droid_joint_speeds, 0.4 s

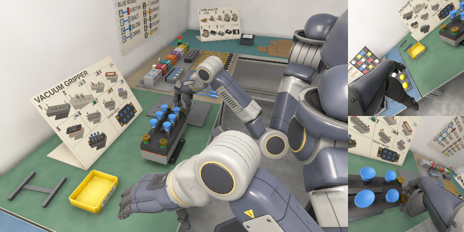R joints -69 42 54 109 -58 -93 20, 465 -111 931, 0 0 -100, 85 -53 0, 21, tips 15 25 124, 24 63 126, 7 60 126, -10 40 66, -21 39 60. L joints -74 -65 113 130 74 -87 14, 335 357 1000, 0 0 -100, -100 0 0, 96, tips 15 12 123, 21 -106 124, 4 -106 125, -13 -107 122, -28 -104 102. Torso joints 555. Base. Camera 210 572 1411, 32 -75 -57, -92 -40 0

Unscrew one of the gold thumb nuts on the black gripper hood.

[0.54, -0.08, 0.13, 0.24, 1.54, -0.29, -2.08, 0.97, 0.001, 0.044, -0.012, -0.002, -0.024, -0.007, -0.002, -0.022, -0.007, 0.000, 0.000, -0.012, 0.003, 0.002, -0.012, 0.00, 0.00, 0.00, 0.00, 0.00, 0.00, 0.00, 0.00, 0.000, 0.000, 0.000, 0.000, 0.000, 0.000, 0.000, 0.000, 0.000, 0.000, 0.000, 0.000, 0.000, 0.000, 0.000, -0.001, 0.000, 0.000, 0.000]
